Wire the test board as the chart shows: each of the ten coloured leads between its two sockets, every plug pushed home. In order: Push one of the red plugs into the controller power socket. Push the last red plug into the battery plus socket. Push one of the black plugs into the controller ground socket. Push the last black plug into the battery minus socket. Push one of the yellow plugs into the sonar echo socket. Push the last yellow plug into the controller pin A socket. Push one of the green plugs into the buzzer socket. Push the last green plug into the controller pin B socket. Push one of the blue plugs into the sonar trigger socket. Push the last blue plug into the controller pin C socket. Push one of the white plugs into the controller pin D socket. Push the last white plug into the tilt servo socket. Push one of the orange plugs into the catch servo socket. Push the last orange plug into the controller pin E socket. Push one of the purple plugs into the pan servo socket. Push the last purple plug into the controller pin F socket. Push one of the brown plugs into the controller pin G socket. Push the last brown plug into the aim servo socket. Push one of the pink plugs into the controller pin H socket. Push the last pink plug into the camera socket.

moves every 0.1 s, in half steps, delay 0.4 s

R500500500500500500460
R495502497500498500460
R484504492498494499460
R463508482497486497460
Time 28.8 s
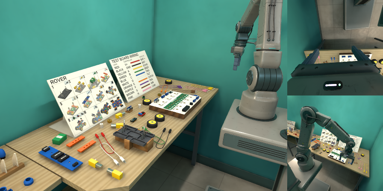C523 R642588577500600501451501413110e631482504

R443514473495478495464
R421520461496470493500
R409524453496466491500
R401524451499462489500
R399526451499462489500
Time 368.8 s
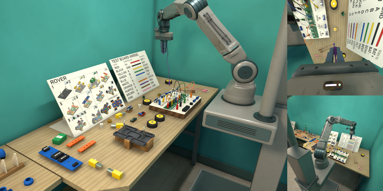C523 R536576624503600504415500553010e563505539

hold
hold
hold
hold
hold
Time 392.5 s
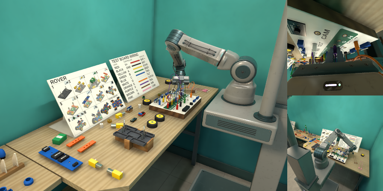C523 R565641591498573431600500496011e546548562

R500516500
R500516500
hold
R500514500
R500512500
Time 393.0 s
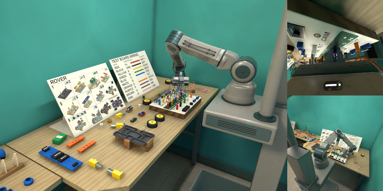C523 R565642591498572431600500496011e546549562

R500510500
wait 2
R500508500502500501510
R500504500502500501507
R501496504
R501488511
R500476523
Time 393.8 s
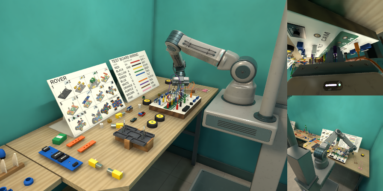C523 R565642591498572431600500496013e546549563

R501464529
R501456533
R502460532
R499468527
R500478516
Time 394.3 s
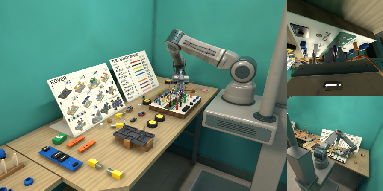C523 R565639594497572431600500496018e547548563

hold
R501496502
hold
R500500500
hold
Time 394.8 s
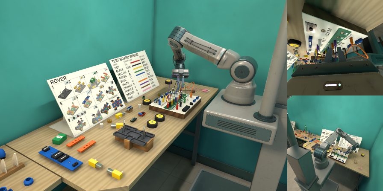C523 R565631600497573431600500497018e550545566

Re513484507
R500502500e530462518
Re545448524
Re549452527
Re551454526
Re553458526
R500500500e553464526
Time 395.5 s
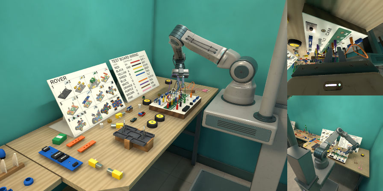C523 R565631600497572431600500496018e553541568

Re537476518
hold
hold
hold
R502490501500500500503
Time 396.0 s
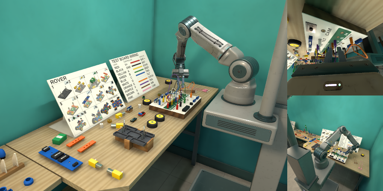C523 R565631600497573431600500496018e566530575

R502478501502502499504
R505468505508508500500
R508466510513514499500
R512466518519520499500
R513470520524524496500
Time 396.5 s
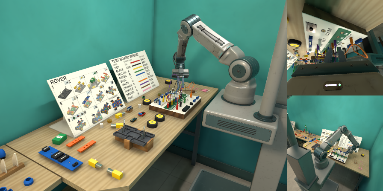C523 R565630600497573431600500496022e568527575

R517474521526528495500
R519478524526530495500
R519480524525530492500
R518482525525528490500
R520486526526528488500
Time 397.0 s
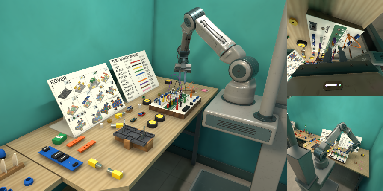C523 R567622603490581442599500483022e571518570

R521490528524530488500
R523496529524530486500
R523500531524530486500
R523500531523528483500
R525500531521530483500
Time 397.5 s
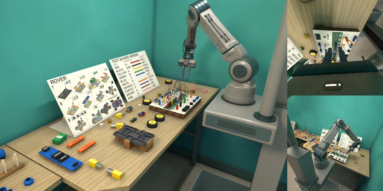C523 R573617610484593468590500456022e574507560

R525500529522530481500
R525500529522530481500
R525500531520528480500
R525500531518528478500
R523502531516530477500
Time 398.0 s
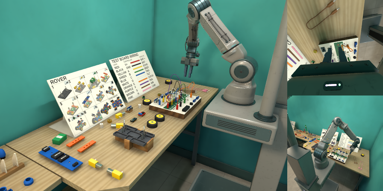C523 R578617617490599488576500436022e571506555

R522504526516530477500
R521512524515530475500
R517518521513530474500
R514526518511530474500
R513530514511530474500
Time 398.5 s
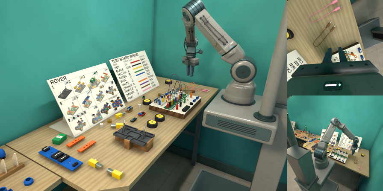C523 R584617625507600505557500418022e562510550

R513532514509530473500
R511534511507530473500
R511534511507530473500
R511534511505530472500
R511534511503530472500
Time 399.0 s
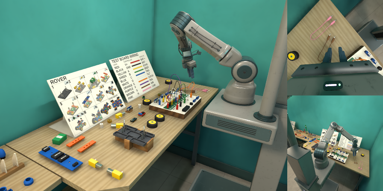C523 R589623630533594511530500405022e545532548

R513534514501530471500e490594528
R513534514501530473500e501586535
R511534511498528475500
R513540507498524477500
R513546506499518481500
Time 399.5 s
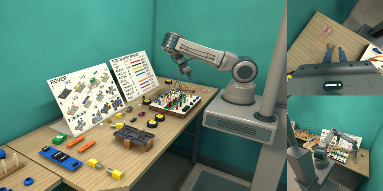C523 R591631633555584504507500400022e538552550

R514546504499512489500
R510540503499506496500
R506528500
R504518499
R502508501500500500500
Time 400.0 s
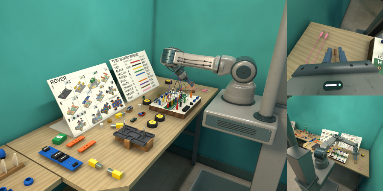C523 R594641636571570489484501401022e540573559

hold
hold
hold
hold
R502504499499504502500
